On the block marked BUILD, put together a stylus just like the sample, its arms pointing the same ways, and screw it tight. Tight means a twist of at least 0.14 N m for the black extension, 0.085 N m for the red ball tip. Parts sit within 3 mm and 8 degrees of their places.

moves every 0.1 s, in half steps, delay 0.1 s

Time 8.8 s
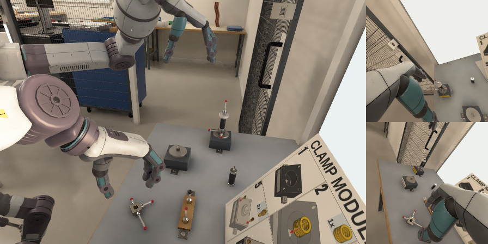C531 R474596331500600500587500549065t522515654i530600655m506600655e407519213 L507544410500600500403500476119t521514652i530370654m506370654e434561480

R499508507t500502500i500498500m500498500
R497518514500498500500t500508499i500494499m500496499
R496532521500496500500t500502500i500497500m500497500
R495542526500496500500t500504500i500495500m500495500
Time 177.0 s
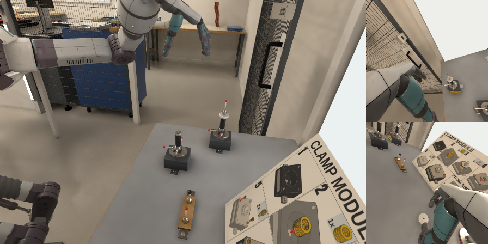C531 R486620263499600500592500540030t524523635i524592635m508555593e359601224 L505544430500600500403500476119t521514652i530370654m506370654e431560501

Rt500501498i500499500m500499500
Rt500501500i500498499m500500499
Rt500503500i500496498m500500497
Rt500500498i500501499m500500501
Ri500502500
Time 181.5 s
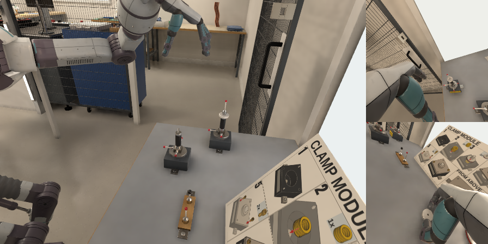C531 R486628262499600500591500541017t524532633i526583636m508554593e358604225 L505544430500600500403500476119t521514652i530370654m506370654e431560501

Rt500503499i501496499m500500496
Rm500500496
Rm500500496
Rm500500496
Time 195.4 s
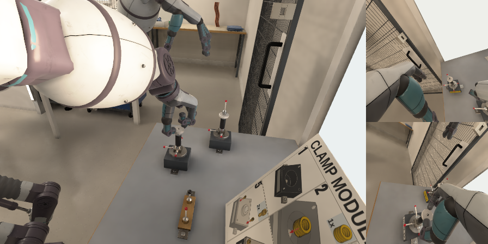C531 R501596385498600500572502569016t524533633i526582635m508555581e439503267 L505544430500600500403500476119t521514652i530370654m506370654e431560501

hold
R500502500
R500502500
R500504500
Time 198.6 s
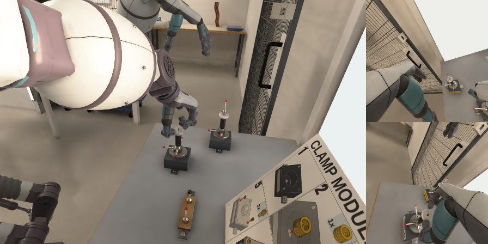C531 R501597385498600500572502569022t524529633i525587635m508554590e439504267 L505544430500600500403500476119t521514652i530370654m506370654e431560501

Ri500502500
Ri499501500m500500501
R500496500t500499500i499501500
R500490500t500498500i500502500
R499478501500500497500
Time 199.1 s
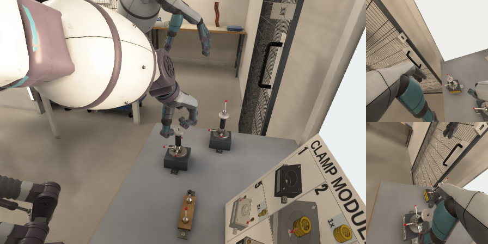C531 R501596385498600500572502569027t524525633i525591635m508554593e439504267 L505544430500600500403500476119t521514652i530370654m506370654e431560501

R499470501501500496500
R499466499
R501466490501504499500t500498503i499502502
R502462477500510500500
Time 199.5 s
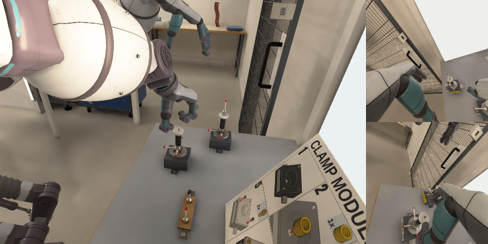C531 R501590385500600500572500569029t524524633i525592636m508554593e437502266 L505544430500600500403500476119t521514652i530370654m506370654e431560501

R502464466500516500500t499498503i499502503
R503476450500524500500t496497506i498503506
R505492441500530500500t499499503i499501503
R508502435499532501500t498496507i499504506
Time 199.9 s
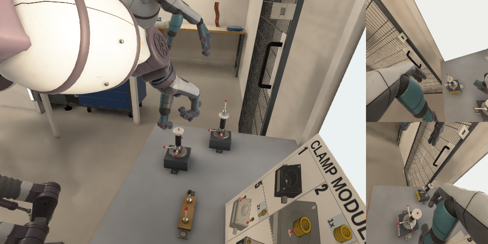C531 R502585379500600501579499561034t523521638i523595640m508554593e432500262 L505544430500600500403500476119t521514652i530370654m506370654e431560501

R510504435497530500500t501498503i500501502
R509504436497530500500t498496507i499504507e475514468
R508504435499532499500t500499503i500500501
R508506435500532500500t500497505i499503506
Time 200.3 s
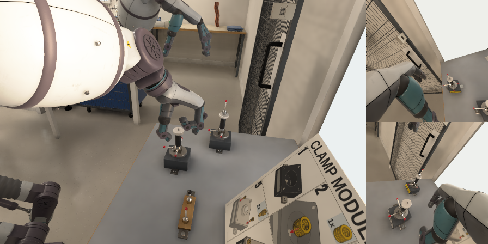C531 R503585366500600501590500543039t522517644i522599646m508554593e426502255 L505544430500600500403500476119t521514652i530370654m506370654e431560501

R508506435500532500500t500499502i499501502
R503508436499532501500t500498504i500501506
R502512438497530500500t500498502i500501501
R503520439497530500500t497496504i500504504
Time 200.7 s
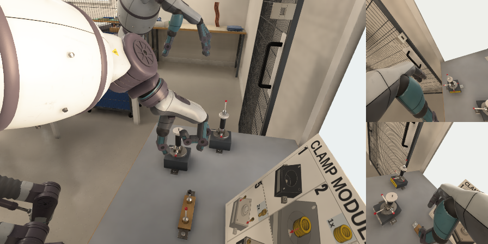C531 R504586351500600501598500519043t521514650i521602652m508554593e421506248 L505544430500600500403500476119t521514652i530370654m506370654e431560500

R506528442497530500500t501499502i500502502
R506534445497528500500t501496502i500504502
R505536449499526499500t502499500i500501500
R502542449500524500500t500495500i500504500
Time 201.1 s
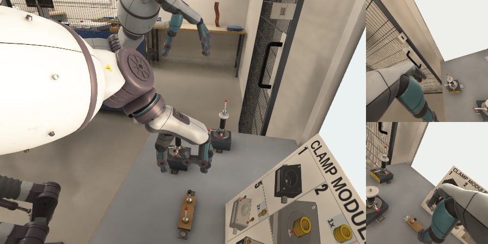C531 R505592339500600501600500499049t522511653i521606655m508554593e418509244 L505544430500600500403500476119t521514652i530370654m506370654e431560500

R501542453500524500500t500493500i500506500
R499538460499520501500i500506500
R500528475497514500500
R501516487t500498500
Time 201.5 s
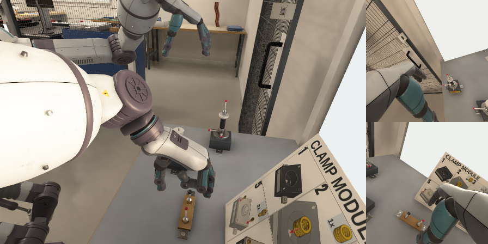C531 R505600331500600501599500484059t522504653i521612655m508554593e416514241 L505544430500600500403500476119t521514652i530370654m506370654e431560500

hold
R500500500
hold
hold
Rt500499500i500502500
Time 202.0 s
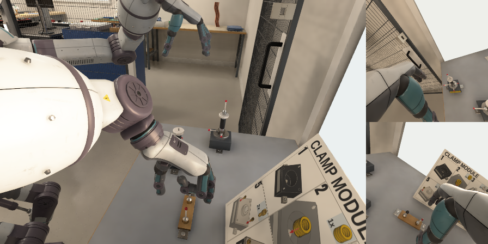C531 R505601329500600500598500482060t522503653i521612655m508554593e417514241 L505544430500600500403500476119t521514652i530370654m506370654e431560500

Rt500495500i500506500
Rt500490500i500511500
Rt500487500i500513499
Rt500489499i501510498
hold
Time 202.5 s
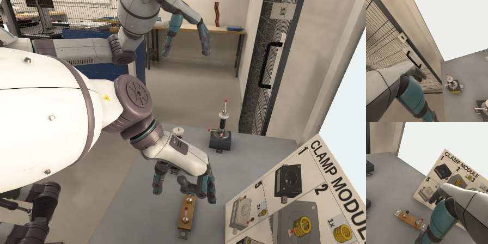C531 R505601330500600500598500482077t521493653i521625654m508554593e417514241 L505544430500600500403500476119t521514652i530370654m506370654e431560500

Ri500503499
Rt500499500
Ri500499500
R501502499t500503501i500496501
R503504497t500504501i500497501
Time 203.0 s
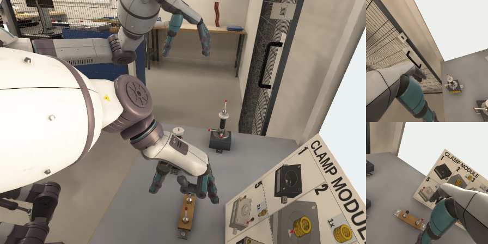C531 R505601330500600500598500482085t521486652i522628653m508554593e417514241 L505544430500600500403500476119t521514652i530370654m506370654e431560500

R504510496t500509502i500496501m500500497
R506514497t500502501i500499500m500500501
R507516496t500503500i500495500m500500501
R507516496t500505500i500495499
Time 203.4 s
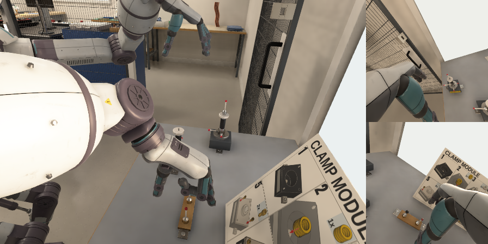C531 R506603329500600500598500482073t522493654i522619656m508554591e417515241 L505544430500600500403500476119t521514652i530370654m506370654e431560500

R504518496t499509500i499496498
R501520499t500510500
R501520501t500510500i500497499
R501518501t500510500i500494500
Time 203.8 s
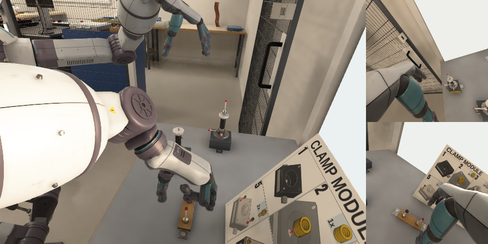C531 R507606328500600500598500482061t521502654i521612655m508554593e418516241 L505544430500600500403500476119t521514652i530370654m506370654e431560500

R500518500t500510500i500491500
R499520499t500509500i500489500
R499520499t500509500i500489500
R501520499t500509500i500489500
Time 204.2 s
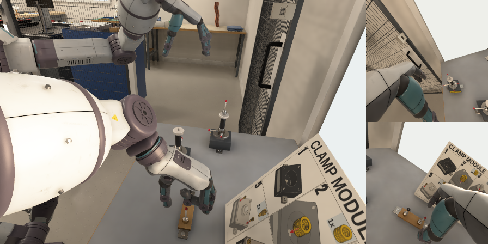C531 R507610328500600500598500482047t521512654i521604655m508554593e419517242 L505544430500600500403500476119t521514652i530370654m506370654e431560500

R501518501t500509500i501490500
R501520501t500509500i501489500
R500520500t500510500i501489500
R500518500t500510500i501494500
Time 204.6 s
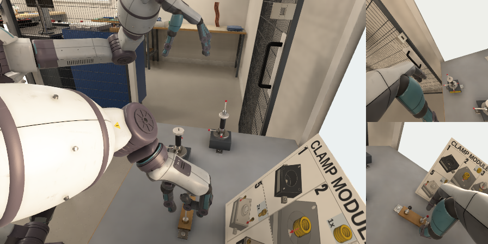C531 R507613328500600500598500482029t521523654i522591655m508554593e421518242 L505544430500600500403500476119t521514652i530370654m506370654e431560500

R500514500t500505500i501494500
R500512500t500505500
Rt500502499i500497499
R500504500t500507498i500494498m500500497
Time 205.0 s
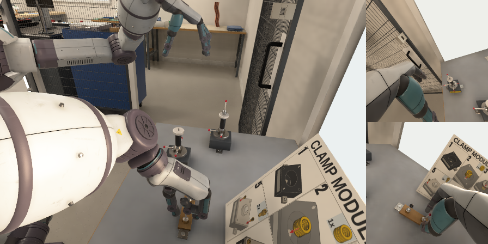C531 R507617328500600500598500482015t522532654i523581655m508554593e422519243 L505544430500600500403500476119t521514652i530370654m506370654e431560500

Rt500502500i500499500m500500499
Ri500502501m500500501
Rm500500502
Rm500500501
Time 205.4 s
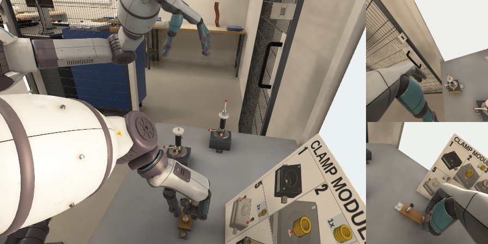C531 R507618328500600500598500482009t521537653i524578655m509554592e422519243 L505544430500600500403500476119t521514652i530370654m506370654e431560500

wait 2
R500502500
R499506499
R499508499
R499508499
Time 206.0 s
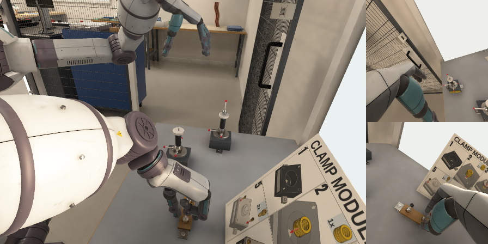C531 R507618328500600500598500482011t521536654i524580655m509554593e422519243 L505544430500600500403500476119t521514652i530370654m506370654e431560500

R500506500
R499506501
R499506501
R500506500
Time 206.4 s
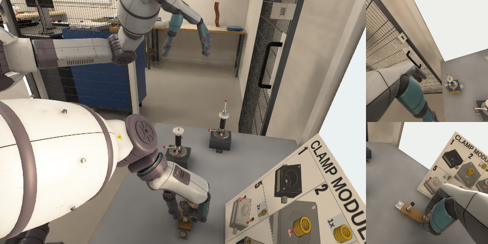C531 R507619328500600500598500482011t521536654i524580655m509554593e422519243 L505544430500600500403500476119t521514652i530370654m506370654e431560500

R500506500
R500506500
R500506500
hold
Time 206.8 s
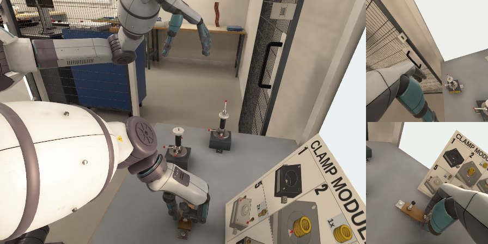C531 R507621328500600500598500482011t521536654i524580655m509554593e423520243 L505544430500600500403500476119t521514652i530370654m506370654e431560500

R501502499
R500502500
R500504500
hold
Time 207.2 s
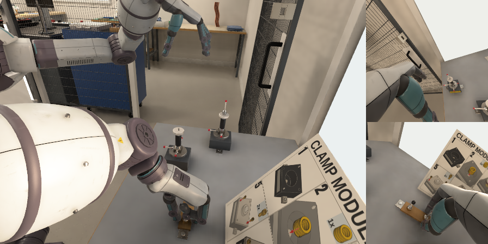C531 R507621328500600500598500482011t521536654i524580655m509554593e423520243 L505544430500600500403500476119t521514652i530370654m506370654e431560500

R500504500
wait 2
Rt500502500
R500500500i500498500
Rt500503499
R500498500t500506499i500495499m500500498
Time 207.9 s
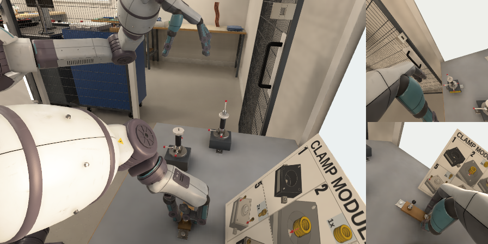C531 R507622328500600500598500482010t521537654i523580655m509554593e423520243 L505544430500600500403500476119t521514652i530370654m506370654e431560500

Rt500507498i500494498m500500496
hold
Rt501505499i501496499m500500496
Rt501504499i501496499m500500496
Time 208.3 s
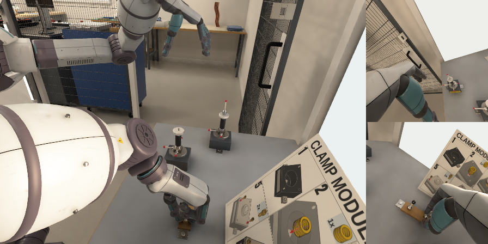C531 R507622328500600500598500482001t522543652i524575654m509554589e423520243 L505544430500600500403500476119t521514652i530370654m506370654e431560500

Rt501505499i501495499m500500496
Rt500505499i500495499m500500496
Rm500500496
Rt500506498i500494498m500500496
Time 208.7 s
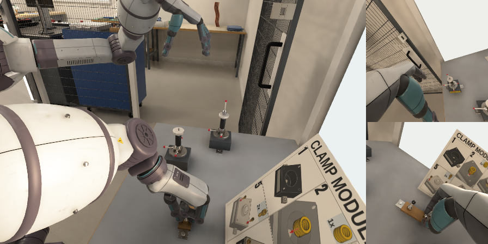C531 R507622328500600500598500482000t522543652i524574654m509555584e423520243 L505544430500600500403500476119t521514652i530370654m506370654e431560500

Ri501494498m500500496
Rm500501497
R499498499m500501498
hold
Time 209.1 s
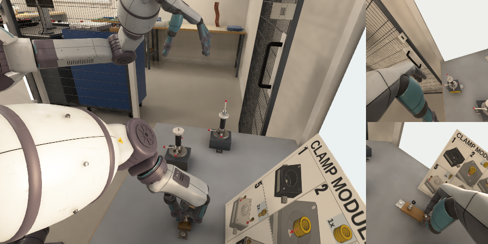C531 R507622328500600500598500482001t522543652i524574654m509555580e423520243 L505544430500600500403500476119t521514652i530370654m506370654e431560500

R499494499
R500492500
R500490500
R500490500t501506499
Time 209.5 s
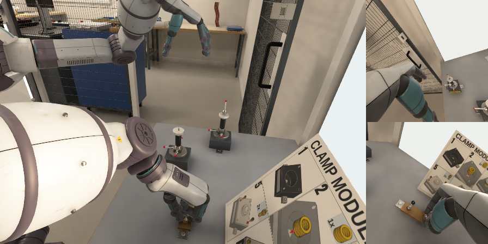C531 R506621328500600500598500482000t521544652i524574654m509556579e422520243 L505544430500600500403500476119t521514652i530370654m506370654e431560500

R500490500t500503500i500497500e497506494
R500490500t501500500i500499500m500500501
R501490499m500499502
R501492499t500502500i500497500m500499503
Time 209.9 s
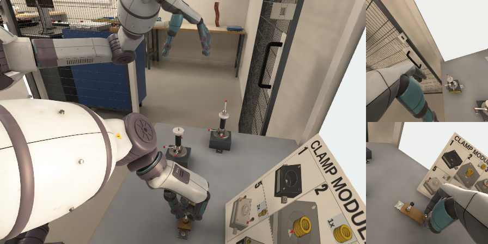C531 R506618328500600500598500482001t522543652i524574654m509556580e422520242 L505544430500600500403500476119t521514652i530370654m506370654e431560501

R500492500m500500503
hold
Rt501504499i501496499m500500502
hold
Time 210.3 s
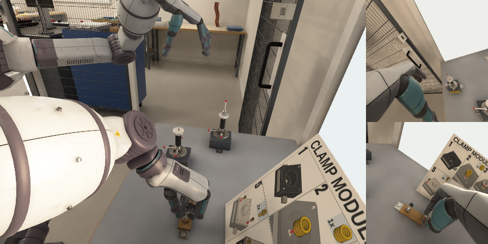C531 R507617328500600500598500482001t521543653i524574655m509555583e421520242 L505544430500600500403500476119t521514652i530370654m506370654e431560501

hold
R501490501t500504499
R500476503
R499460504501498501500
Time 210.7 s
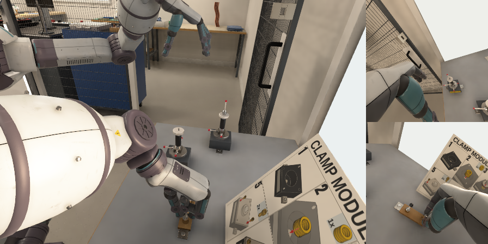C531 R507616328500600500598500482000t522544653i524574655m509555584e421520242 L505544430500600500403500476119t521514652i530370654m506370654e431560501

R497452506501494501500
R500448508500488500500
R499450513500484500500
R499452518500478500500
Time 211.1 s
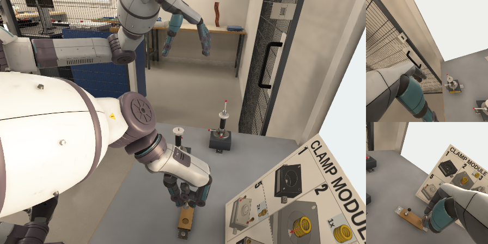C531 R506608329500600501599500486000t521544653i524574655m509555584e418518240 L505544430500600500403500476119t521514652i530370654m506370654e431560501

R496454524500474500500
R496456527500470500500
R496460530500468500500
R498464531500466500500t501504499
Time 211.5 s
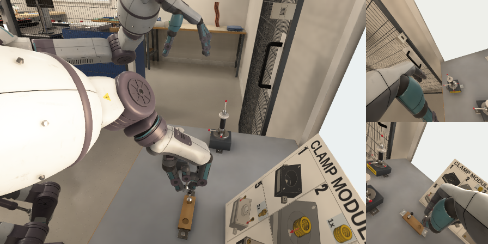C531 R506599334500600500600500503000t521544653i524574655m509555584e415516239 L505544430500600500403500476119t521514652i530370654m506370654e431560501

R498466531501466501500
R498470531503466500500i500495498
R499472533503466500500t501506499i500494498m500500499
R496478535500466500500i501493498m500501497
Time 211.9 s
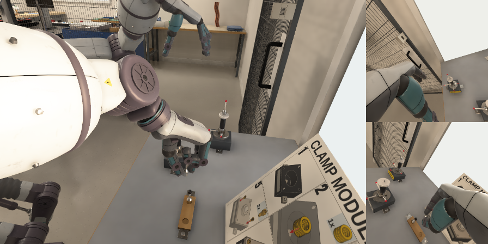C531 R505592340500600500596500527000t522544653i524574655m509555584e414514240 L505544430500600500403500476119t521514652i530370654m506370654e431560501

R496478538500466500500t501508498m500500497
R496480541501466501500t501509498i501492498m500501497
R498480540503466500500
R496482541503466500500i501491497m500501498
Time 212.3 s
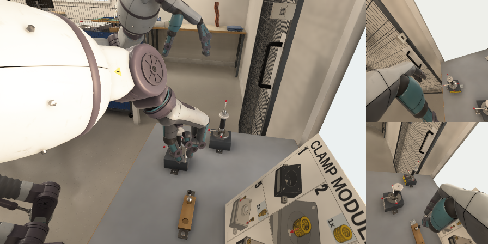C531 R505587349500600500586500552000t521544653i524573655m509556580e416511242 L505544430500600500403500476119t521514652i530370654m506370654e431560501

R496484538501468501500
R495484540501468501500
R495484543500466500500
R494486544500466500500i501493498
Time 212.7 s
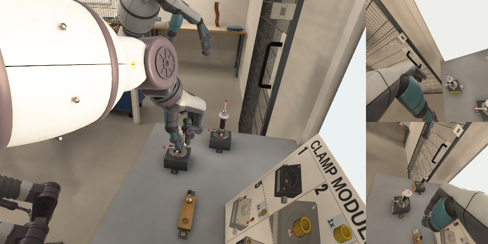C531 R504584355500600500574500568000t521544653i524573654m509556579e420510245 L505544430500600500403500476119t521514652i530370654m506370654e431560501

R495488545501466501500t502508498i501494499
R495490545501466501500t502509497i501493498
R494492547503466500500i501492497
R494494547503466500500i501491497
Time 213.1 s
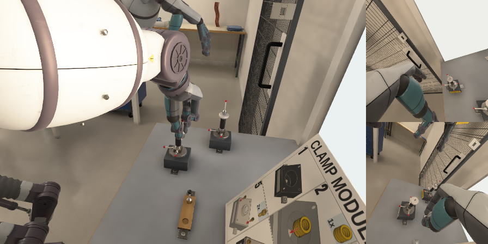C531 R503581366500600500553500585000t522544653i524573655m509556579e426509250 L505544430500600500403500476119t521514652i530370654m506370654e431560501

R494496547501466501500
R495502548500466500500
R497508550500468500500
R497514552500470500500
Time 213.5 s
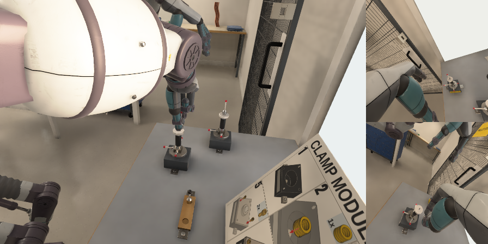C531 R502581375500600500531500595000t522544653i524573654m509556579e433511256 L505544430500600500403500476119t521514652i530370654m506370654e431560501

R495516548501472501500
R495516540501476501500
R498514525501482501500t501507498i501493498
R500508514t501504499i500496499
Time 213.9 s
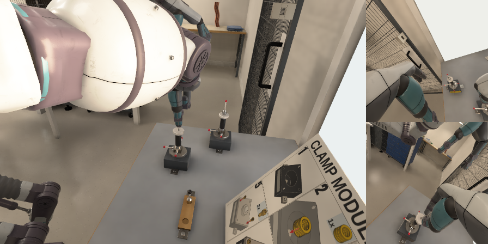C531 R501584384499600500513500599000t522544653i524573654m509556579e441513263 L505544430500600500403500476119t521514652i530370654m506370654e431560501

Ri500497499m500499502
Rt501504499m500499503
Rm500499504
hold
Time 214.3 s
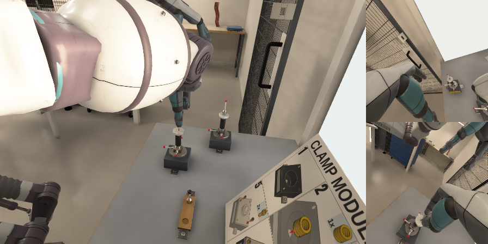C531 R501584385499600501511500599000t522544653i524574655m509555581e442514265 L505544430500600500403500476119t521514652i530370654m506370654e431560501

hold
R499502499
R499504499
R499508499500500503500
R497510500
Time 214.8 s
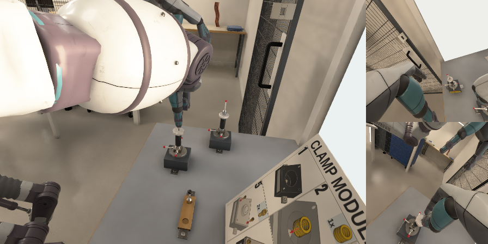C531 R501585385499600501511499599000t522544653i524574655m509555583e442514264 L505544430500600500403500476119t521514652i530370654m506370654e431560501

R497512500500500503500
R499508499
R500506500
R500504500
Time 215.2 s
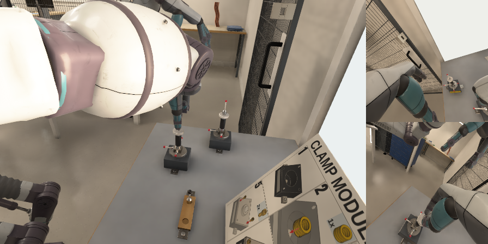C531 R500587385497600501511500599000t522544653i524574655m509555583e443515264 L505544430500600500403500476119t521514652i530370654m506370654e431560501

R500506500
hold
R500504500
hold
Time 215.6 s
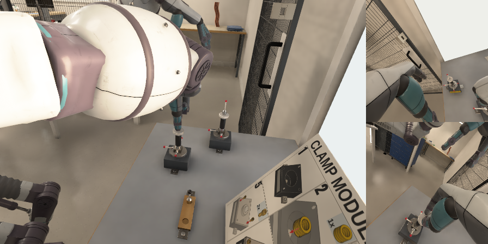C531 R500588385497600501511500599000t522544653i524574655m509555583e443515264 L505544430500600500403500476119t521514652i530370654m506370654e431560501

hold
R500502500
hold
R500504500
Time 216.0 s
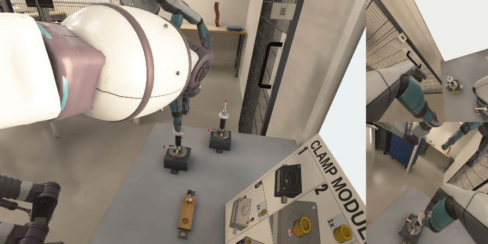C531 R500588385497600501511500599000t522544653i524574655m509555583e443516264 L505544430500600500403500476119t521514652i530370654m506370654e431560501

R500500500i501495499
Rt500504499i500496499
Rm500500501
hold
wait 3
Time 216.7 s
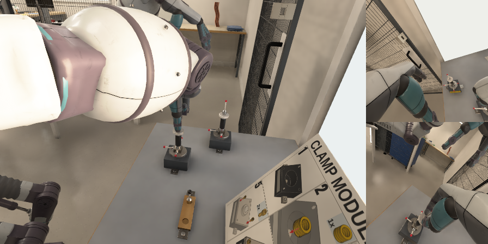C531 R500588385497600501511500599000t522543653i524573655m509555584e443516264 L505544430500600500403500476119t521514652i530370654m506370654e431560501

hold
R500502500
hold
R500504500
R500504500500502500500
R500502500500506500500
R500502500500512500500t501505499i501496499
R500502500500514500500t501506498i501495498m500500499
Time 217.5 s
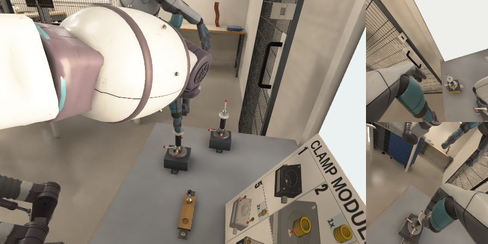C531 R500589385497600501514500599000t522543653i524573655m509555584e443515264 L505544430500600500403500476119t521514652i530370654m506370654e431560501

R501502501500516500500t501507498i501494498m500500497
R500502500500518500500t501506498
R500500500500522500500t500504499i500497500
R500500500500524500500m500500501
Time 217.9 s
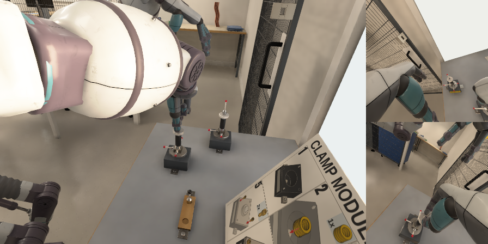C531 R500589385497600501524500597000t522544653i524573654m509555581e441512264 L505544430500600500403500476119t521514652i530370654m506370654e431560501

R501500501500524500500t501504499
R499502501500524500500m500500502
R500502500500526500500
R500502500500526500500
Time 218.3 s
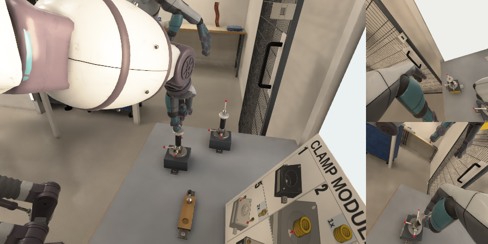C531 R500589385497600502540500592000t521543653i524573655m509555582e439507264 L505544430500600500403500476119t521514652i530370654m506370654e431560501

R500502500500524500500
R499502501499524499500
R499500501499524499500
R500500500500526500500t502505499i501496499
